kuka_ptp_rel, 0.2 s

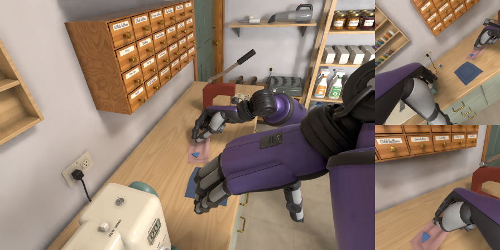R joints 118 47 -57 89 53 -82 95, 1080 -416 927, 49 47 -73, 70 -72 0, 0, tips 27 85 214, 27 119 218, 11 79 109, -18 76 98, -39 73 89. L joints 146 3 -57 70 69 -117 59, 805 -16 1105, 0 0 -100, -100 0 0, 168, tips 26 19 216, 37 -182 218, 7 -183 219, -22 -184 213, -49 -181 180. Torso joints 21. Camera 796 311 1538, 35 -75 -56, -93 -37 -8

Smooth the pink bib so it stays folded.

R: PTP_REL {A1 -1.14, A2 0.90, A3 0.24, A4 1.70, A5 -0.28, A6 0.22, A7 0.77}
L: PTP_REL {A1 0.03, A2 0.02, A3 0.03, A4 0.05, A5 0.02, A6 -0.04, A7 0.03}
